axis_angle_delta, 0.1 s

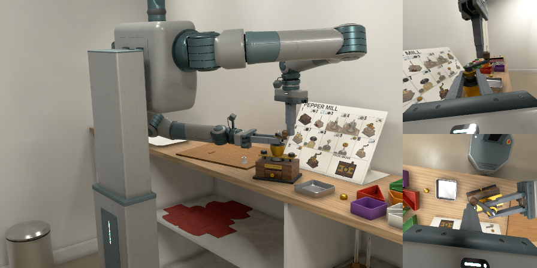R 500 -204 204, 1 0 -100, 2 100 0, 0. L 516 -128 159, 41 -91 0, -91 -41 0, 35. Base. Camera -842 -1400 607, 59 78 -22, 79 -61 -3

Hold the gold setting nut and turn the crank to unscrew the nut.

right position: -2.5 0.9 0.0; rotation: -0.16 0.98 0.11 0.3
left position: 0.0 0.1 -0.1; rotation: 0.21 0.93 0.30 0.1; gripper: 2.0
base: 0.0 0.0 0.0
